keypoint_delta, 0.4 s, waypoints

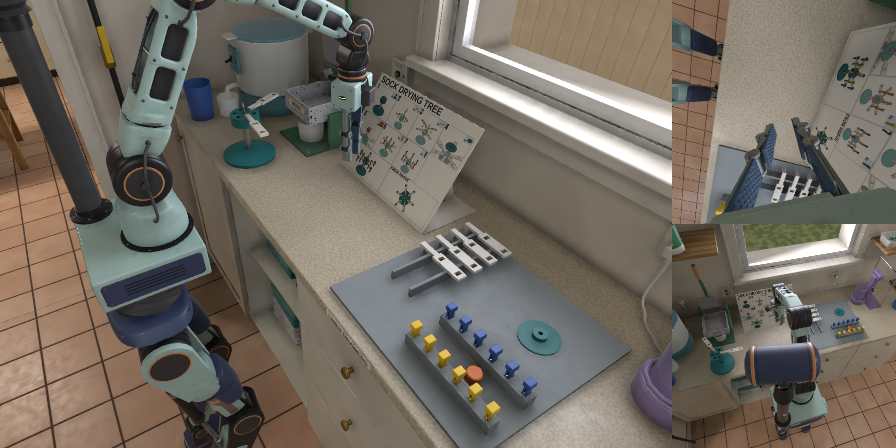R 34 583 1010, 0 100 0, 46 0 89, 30. Base. Camera 793, 0 63 78, 100 0 0

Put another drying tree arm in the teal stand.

R606524399484501515518501486
